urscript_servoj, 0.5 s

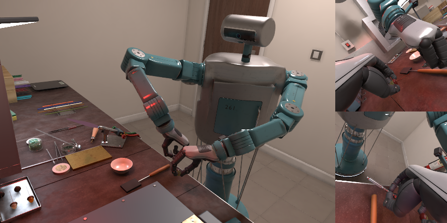R joints -53 125 47 98 134 -59 -80, 462 -279 53, 4 -14 -99, -17 97 -14, 0, tips 18 37 107, 19 53 108, 7 44 63. L joints 85 -16 -80 35 119 -34 -49, 567 -256 78, 2 -48 -88, -26 85 -46, 12, tips 15 -32 124, 21 -60 125, 4 -58 125. Torso joints 254. Camera 1238 -266 569, -92 -6 -39, -9 99 7
servoj([-0.9274, 2.1731, 0.8132, 1.7183, 2.3306, -1.0213, -1.3935]) # right
rq_move(255) # right
set_thumb([0.018, 0.037, 0.107]) # right
set_index([0.019, 0.053, 0.108]) # right
set_middle([0.007, 0.044, 0.063]) # right
servoj([1.4869, -0.2875, -1.3943, 0.6161, 2.0713, -0.5991, -0.8513]) # left
rq_move(223) # left
set_thumb([0.015, -0.032, 0.124]) # left
set_index([0.021, -0.060, 0.125]) # left
set_middle([0.004, -0.058, 0.125]) # left
set_torso([0.254])

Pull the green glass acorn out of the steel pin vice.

servoj([-0.9287, 2.1682, 0.8085, 1.7279, 2.3261, -1.0162, -1.3908]) # right
rq_move(253) # right
set_thumb([0.019, 0.042, 0.105]) # right
set_index([0.020, 0.047, 0.103]) # right
servoj([1.4855, -0.2977, -1.3892, 0.5894, 2.0857, -0.6072, -0.8755]) # left
rq_move(255) # left
set_thumb([0.016, -0.041, 0.121]) # left
set_index([0.020, -0.053, 0.123]) # left
set_middle([0.004, -0.055, 0.124]) # left
set_torso([0.256])
